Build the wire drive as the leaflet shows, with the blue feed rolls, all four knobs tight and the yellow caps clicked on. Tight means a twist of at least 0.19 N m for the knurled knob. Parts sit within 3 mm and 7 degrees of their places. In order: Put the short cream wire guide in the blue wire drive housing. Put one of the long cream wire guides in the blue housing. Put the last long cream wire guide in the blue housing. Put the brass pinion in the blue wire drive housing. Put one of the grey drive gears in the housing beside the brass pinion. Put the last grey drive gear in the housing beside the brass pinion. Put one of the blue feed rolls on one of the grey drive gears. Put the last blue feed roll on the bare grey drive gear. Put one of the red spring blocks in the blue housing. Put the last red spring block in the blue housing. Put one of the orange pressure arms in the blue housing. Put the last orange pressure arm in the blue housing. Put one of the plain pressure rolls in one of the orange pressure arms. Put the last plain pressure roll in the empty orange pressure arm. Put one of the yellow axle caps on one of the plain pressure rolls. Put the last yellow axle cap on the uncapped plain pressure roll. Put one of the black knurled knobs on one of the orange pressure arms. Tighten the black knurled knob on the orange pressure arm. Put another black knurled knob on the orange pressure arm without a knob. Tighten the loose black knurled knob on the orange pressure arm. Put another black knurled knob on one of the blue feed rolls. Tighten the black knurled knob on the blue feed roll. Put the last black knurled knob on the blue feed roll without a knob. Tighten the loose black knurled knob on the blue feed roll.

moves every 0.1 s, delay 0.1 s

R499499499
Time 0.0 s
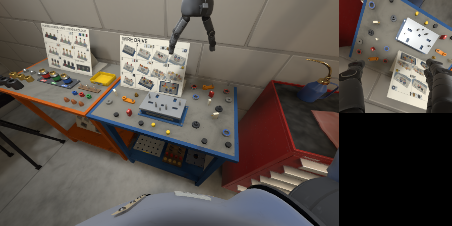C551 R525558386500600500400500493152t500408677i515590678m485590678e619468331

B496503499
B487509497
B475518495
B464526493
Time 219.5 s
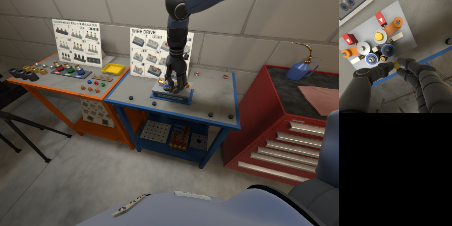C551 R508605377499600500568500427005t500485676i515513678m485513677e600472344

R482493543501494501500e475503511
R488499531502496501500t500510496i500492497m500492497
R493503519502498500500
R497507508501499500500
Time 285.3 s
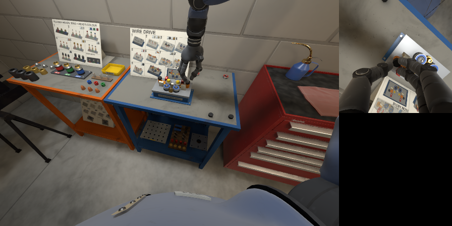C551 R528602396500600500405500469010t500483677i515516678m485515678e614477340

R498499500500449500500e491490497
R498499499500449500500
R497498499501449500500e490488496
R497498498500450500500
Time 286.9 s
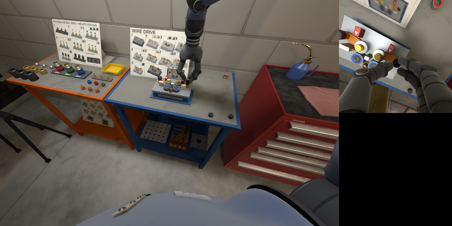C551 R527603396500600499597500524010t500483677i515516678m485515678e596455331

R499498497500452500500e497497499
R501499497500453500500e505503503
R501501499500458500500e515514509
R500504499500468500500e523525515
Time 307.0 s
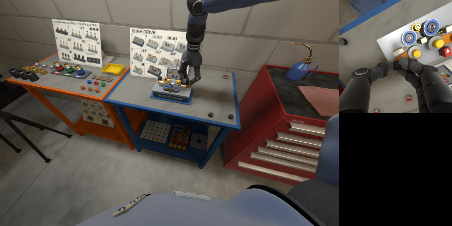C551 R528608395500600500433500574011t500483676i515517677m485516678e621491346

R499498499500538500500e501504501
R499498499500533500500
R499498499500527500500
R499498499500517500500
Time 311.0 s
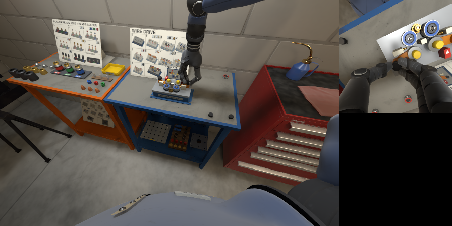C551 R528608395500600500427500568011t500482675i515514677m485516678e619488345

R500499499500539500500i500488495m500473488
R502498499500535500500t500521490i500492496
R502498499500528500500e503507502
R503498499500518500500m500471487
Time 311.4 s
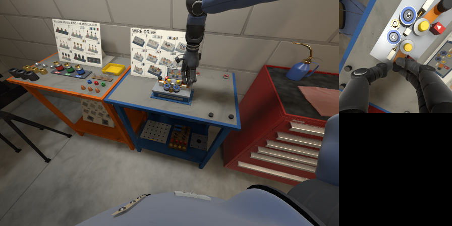C551 R527608395500600500472500596009t500482675i515510676m485518679e621491346

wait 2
Rt500518492i500492497m500475490
Rt500508497i500497499m500489497
Rt500499500i500501500m500501500
Rt500498500i500502500m500501500
Rm500501499
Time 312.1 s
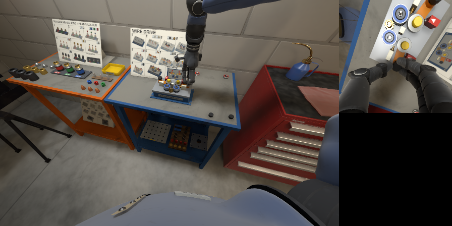C551 R527608395500600500486500599012t500481675i515512676m485519680e621492346

hold
hold
hold
R502494500i500498499
R502488500m500499500
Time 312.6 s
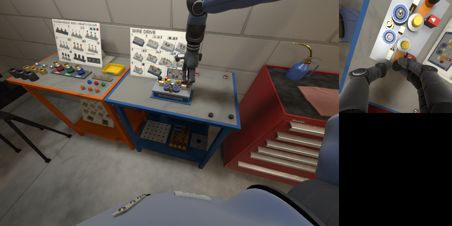C551 R527608395500600500486500599015t500480675i515515677m485521679e621492346

R502479499500499500500
R504473495500495500500i500496498
R513478486500484499500t500502500i500499499m500501500e512487485
R524487477500472499500t500496501i500508501m500505500e523490479
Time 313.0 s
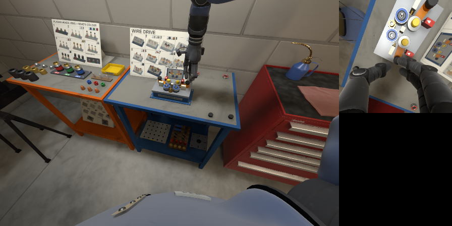C551 R529599394500600500481500598014t500480675i515513676m485520679e622489344

R535494471500462500500t500492501i500513502m500508499e535496473
R541498467499456500500t500491501i500512502e541499469
R542499464499453500500e541502467
R541498463499452499500i500504501e541504466
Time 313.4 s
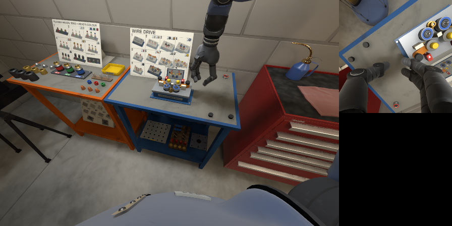C551 R545598381500600501431499572030t500473676i515525677m485527678e635485332

R539498464500453499500e540506465
R538499466500454499500e538508465
R538504467499454499500e537513466
R539512467499454499500e537520467
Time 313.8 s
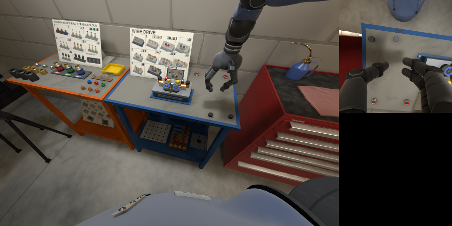C551 R561598367499600501401499511034t500471676i515527678m485528678e653487317

R540522467499455499500e538528468
R540534467500456499500e537536470
R534539471500461499500e533537475
R523535479500472499500e523530483
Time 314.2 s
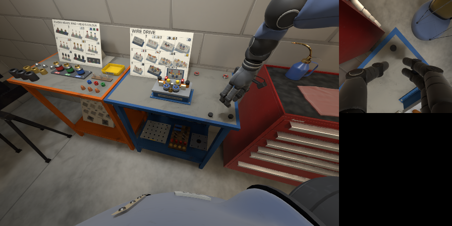C551 R578609353499600501414500448034t500471676i515527678m485528678e668498303

R512525488500484499500
R504516494
R499508497500498499500
hold
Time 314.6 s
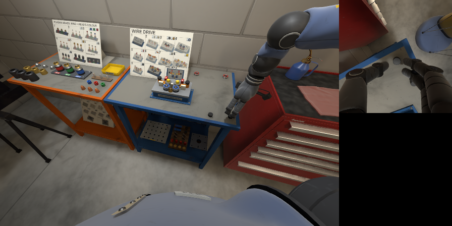C551 R583620349500600500427500432034t500471676i515527678m485528678e674507299

R499499499
hold
hold
R499504500
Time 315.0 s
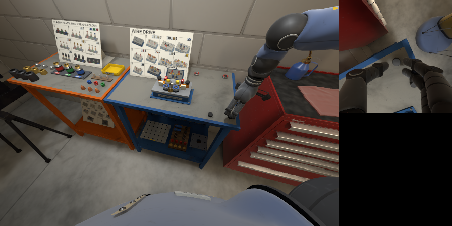C551 R583620349500600500427500431034t500471676i515527678m485528678e674507299

R499510501
R499514501
R499514500
R499510498
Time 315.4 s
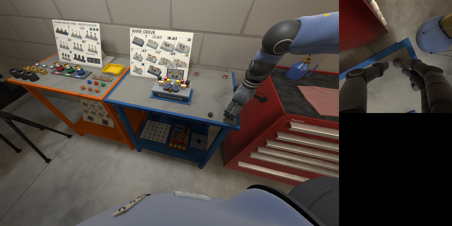C551 R583625350500600500427500431034t500471676i515527678m485528678e674509301

R499505497
R499501498
R499500499
hold
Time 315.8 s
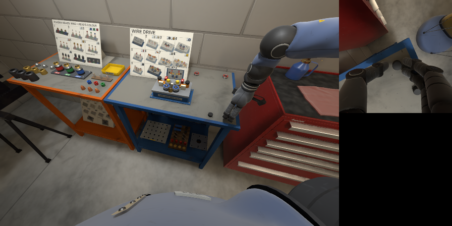C551 R583627349500600500427500431034t500471676i515527678m485528678e674511302

hold
Rt500504500i500496500m500496500
Ri500495500
Rt500504500i500495500m500495500
Rt500504500i500495500m500495500
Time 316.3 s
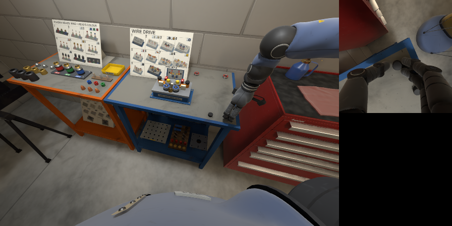C551 R583628349500600500427500431027t500475676i515524678m485525678e674511302

Rt500504500i500495500m500495500
Rt500504500i500495500m500495500
Rt500504500i500495500m500495500
Rt500504500i500495500m500495500
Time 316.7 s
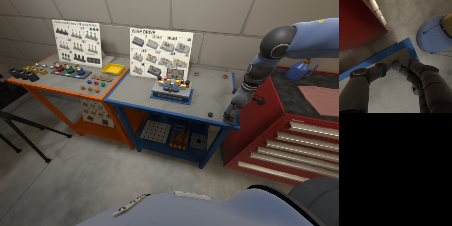C551 R583628349500600500427500431017t500479676i515518678m485519678e674511302

Rt500501500i500495500m500495500
Rt500502499i500498499m500499499
Rt500508497i500494497m500495498
Rt500514495i500491496m500492497
Rt500515494i500490496m500490496
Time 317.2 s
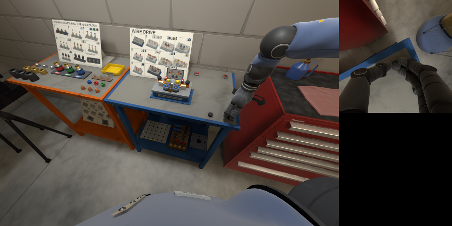C551 R583628349500600500427500431014t500480677i515516678m485517678e674511302

Ri500489496m500489496
R499496499
R500493499e502498495
R499487499
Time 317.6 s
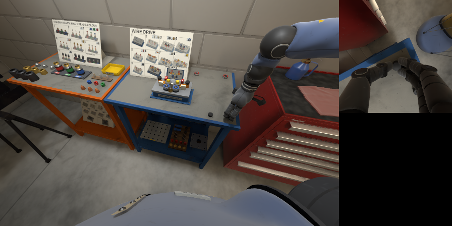C551 R583627349500600500427500431011t500482676i515516678m485516678e674511302

R498482499
R498477499
R499474499
R499478499
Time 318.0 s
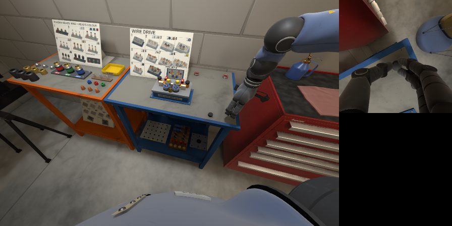C551 R583622349500600501427500431011t500482676i515516678m485516678e674508300

R499485499e501495495
hold
hold
R499499499
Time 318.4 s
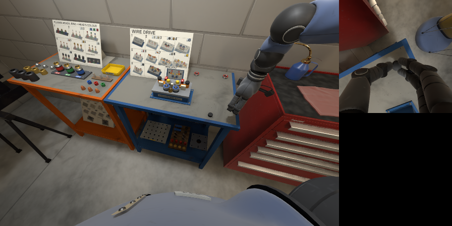C551 R583615349500600501427500431011t500482676i515516678m485516678e674505298

hold
R497497499500499500500
R491493503500492500500
R482488508500483500500
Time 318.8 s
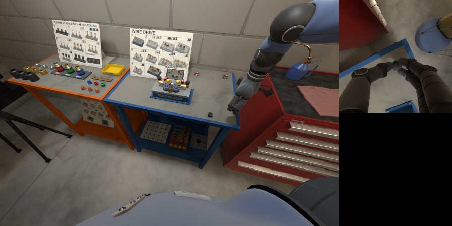C551 R583614350500600500428500430011t500482676i515516678m485516678e674505298

R468477517499469500500e477475522
R456469524499457501500e464465529
R448470528499451501500e457465535
R446478527500449501500e455471536
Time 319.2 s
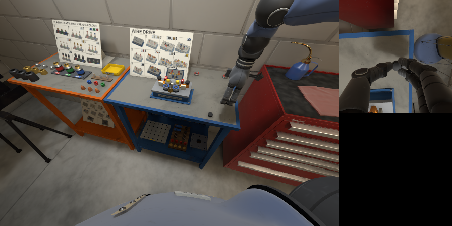C551 R571606356500600499462499407011t500482676i515516678m485516678e663494308

R446489526500448501500e453478538
R447497525500448501500e450483538
R446501525499448501500e448487538
R446502525500447500500e447489536
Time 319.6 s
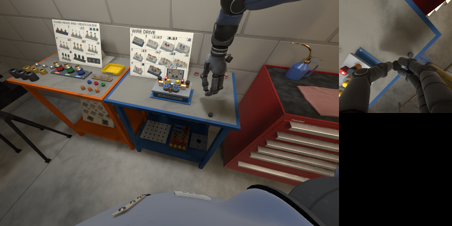C551 R546601369501600497545497411011t500482676i515516678m485516678e641482325

R446500526500447500500e446488531
R447497525500448500500e444488527
R447496524500450501500e446488522
R449497522501453501500
